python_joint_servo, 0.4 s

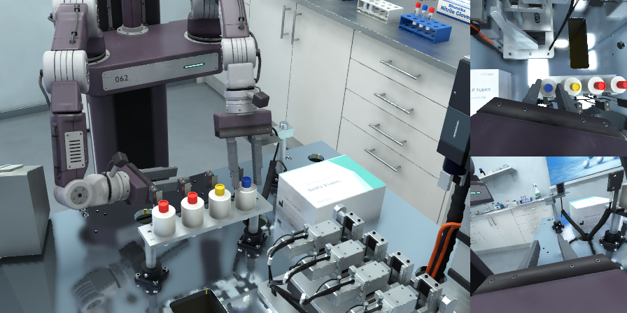R joints 21 89 68 60 89 21, 419 -82 94, -12 97 -20, 99 12 -1, 44. L joints -21 58 60 -4 40 9, 620 -16 185, 36 -9 -93, -25 -97 0, 36. Torso joints 730. Camera 1456 -546 840, -73 44 -52, 49 87 3
right.servo_j([0.364, 1.561, 1.179, 1.049, 1.561, 0.359])
right.gripper.move(0.044)
left.servo_j([-0.367, 1.017, 1.052, -0.067, 0.693, 0.161])
left.gripper.move(0.036)
torso.move(0.730)

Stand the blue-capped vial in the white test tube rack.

right.servo_j([0.365, 1.560, 1.183, 1.049, 1.560, 0.356])
left.servo_j([-0.368, 0.928, 1.125, -0.065, 0.709, 0.160])
left.gripper.move(0.050)
